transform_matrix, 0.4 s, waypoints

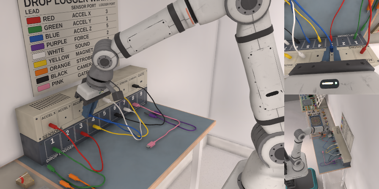R 581 220 950, 42 -1 -91, 1 100 0, 11. Camera -14 752 1340, 54 -75 -39, -81 -58 0
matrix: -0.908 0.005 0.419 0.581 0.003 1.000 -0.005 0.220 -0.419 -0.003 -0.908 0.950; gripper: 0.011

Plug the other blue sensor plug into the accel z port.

matrix: -0.908 0.006 0.419 0.591 0.005 1.000 -0.005 0.218 -0.419 -0.003 -0.908 0.951; gripper: 0.000
